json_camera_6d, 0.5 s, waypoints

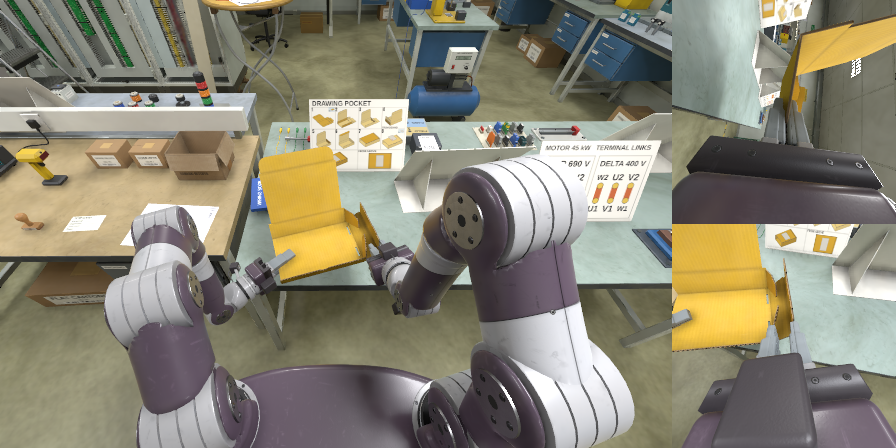R 105 61 698, -16 -29 94, 94 -33 6, 19. L -131 91 794, 73 -53 44, 0 -64 -77, 7. Base. Head 0 50. Camera 828, 0 -64 -77
{"right": {"position": [0.105, 0.061, 0.698], "rotation": [-0.296, -0.896, -0.330, 0.941, -0.332, 0.057], "gripper": 0.019}, "left": {"position": [-0.131, 0.091, 0.794], "rotation": [-0.686, -0.557, 0.469, -0.003, -0.642, -0.767], "gripper": 0.007}, "base": [0.000, 0.000, 0.000], "head": [-0.002, 0.873]}

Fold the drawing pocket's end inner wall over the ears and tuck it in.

{"right": {"position": [0.144, 0.080, 0.737], "rotation": [0.211, -0.977, 0.023, 0.741, 0.176, 0.648], "gripper": 0.008}, "left": {"position": [-0.130, 0.090, 0.796], "rotation": [-0.686, -0.556, 0.469, -0.003, -0.642, -0.766], "gripper": 0.000}, "base": [0.000, 0.000, 0.000], "head": [0.000, 0.873]}
